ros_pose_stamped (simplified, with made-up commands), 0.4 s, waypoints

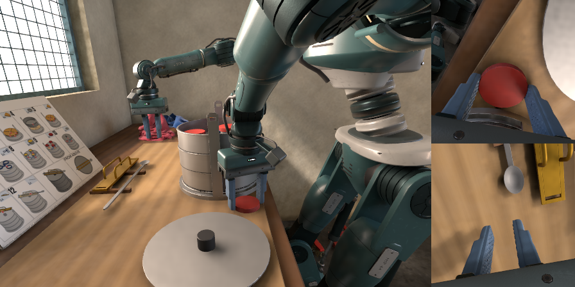R 601 -154 114, 0 0 -100, 100 -1 0, 26. L 314 162 30, 3 -6 -100, 93 36 0, 58. Base. Camera 340 657 306, 6 -96 -28, -100 -5 -6
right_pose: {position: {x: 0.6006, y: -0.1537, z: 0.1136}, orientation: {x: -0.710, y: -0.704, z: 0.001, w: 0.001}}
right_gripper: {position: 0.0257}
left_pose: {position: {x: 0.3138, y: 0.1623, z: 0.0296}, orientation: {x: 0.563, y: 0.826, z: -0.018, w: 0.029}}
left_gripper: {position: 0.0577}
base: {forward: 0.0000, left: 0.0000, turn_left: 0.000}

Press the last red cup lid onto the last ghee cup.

left_pose: {position: {x: 0.3150, y: 0.1611, z: 0.0438}, orientation: {x: 0.563, y: 0.825, z: -0.018, w: 0.029}}
left_gripper: {position: 0.0447}
